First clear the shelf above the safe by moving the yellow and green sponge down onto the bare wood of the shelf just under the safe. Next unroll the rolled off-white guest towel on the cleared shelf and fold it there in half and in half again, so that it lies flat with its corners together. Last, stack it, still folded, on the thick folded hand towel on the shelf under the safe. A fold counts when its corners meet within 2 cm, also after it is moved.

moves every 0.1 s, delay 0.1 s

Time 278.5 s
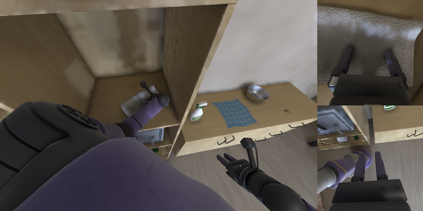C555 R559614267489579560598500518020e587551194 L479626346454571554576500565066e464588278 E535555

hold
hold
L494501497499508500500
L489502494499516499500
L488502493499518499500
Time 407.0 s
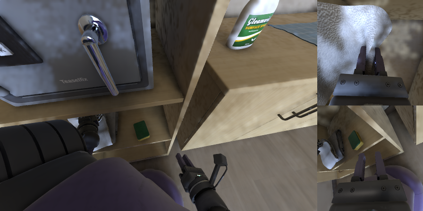C555 R518606266473554580586551495020e565576184 L411610310443539572494411544015e436578221 E535555

L500504515496497499500
L504505513495498499500
L507506512493499499500
L509507511492499498500
L509507510493500498500
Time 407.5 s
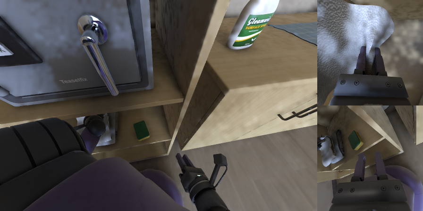C555 R518606266473554580586550495020e565576184 L413613318441548565491416553015e434582231 E535555

L506504506496500499500
hold
hold
L500499499499500500500
hold
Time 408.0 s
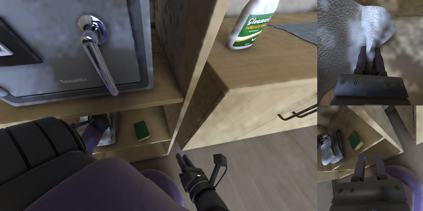C555 R518606266473554580586550495020e565576184 L415615321441552562490419558015e434584236 E535555

hold
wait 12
L500502501493500498500
L500506502486500497500
L500507502484500497500
L500506502485500497500
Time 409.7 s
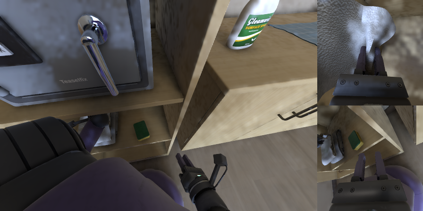C555 R518606266473554580586550495020e565576184 L415616321442559556488426566015e432583240 E535555

L500506501485500497500
L500506501484500497500
L500506502484500497500
L501506501485500497500
L500503500491500498500
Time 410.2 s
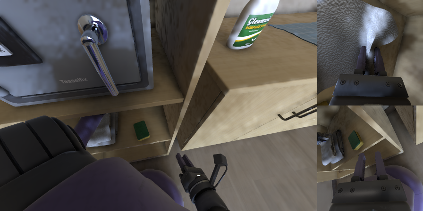C555 R518606266473554580586550495020e565576184 L415620323446576536485449585015e429582251 E535555

hold
hold
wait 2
L500500499500500501510
L500499499
L499498501
